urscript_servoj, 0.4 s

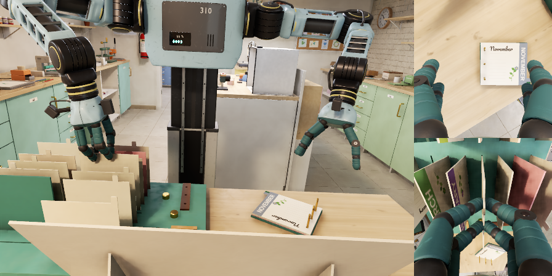R joints 103 47 -124 101 -77 58 46, 461 -189 180, -4 17 -98, -100 0 4, 0, tips 19 -5 130, 19 7 130, -19 7 130, -19 -5 130. L joints 69 92 -93 120 -99 44 -95, 427 347 180, 36 -23 -91, -54 -84 0, 112, tips 18 66 131, 19 -66 131, -19 -66 131, -19 66 131. Torso joints 832. Base. Camera 1062 40 441, -94 2 -33, 0 100 4
servoj([1.7894, 0.8253, -2.1665, 1.7695, -1.3372, 1.0154, 0.8076]) # right
rq_move(255) # right
set_thumb([0.019, -0.005, 0.130]) # right
set_index([0.019, 0.007, 0.130]) # right
set_middle([-0.019, 0.007, 0.130]) # right
set_ring([-0.019, -0.005, 0.130]) # right
servoj([1.2073, 1.6133, -1.6161, 2.0875, -1.7309, 0.7725, -1.6564]) # left
rq_move(0) # left
set_thumb([0.018, 0.066, 0.131]) # left
set_index([0.019, -0.066, 0.131]) # left
set_middle([-0.019, -0.066, 0.131]) # left
set_ring([-0.019, 0.066, 0.131]) # left
set_torso([0.832])
set_base([0.000, 0.000, 0.0000])

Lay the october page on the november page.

servoj([1.9863, 0.8825, -2.0735, 1.8184, -1.2027, 1.2450, 0.8061]) # right
set_thumb([0.019, 0.017, 0.117]) # right
set_index([0.019, -0.025, 0.108]) # right
set_middle([-0.019, -0.025, 0.108]) # right
set_ring([-0.019, 0.026, 0.108]) # right
servoj([1.2048, 1.6109, -1.6188, 2.0849, -1.7337, 0.7680, -1.6556]) # left
set_thumb([0.018, 0.066, 0.132]) # left
set_torso([0.834])
